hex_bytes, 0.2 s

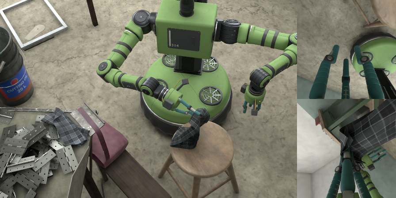R 118 1181 766, 82 17 -54, -14 98 10, 4. L 379 1335 883, 0 100 0, -96 0 -29, 41. Camera 1872, -6 81 58, 100 7 0

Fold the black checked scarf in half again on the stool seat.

8028D4A0B800800800FFF8007FF800800800800990
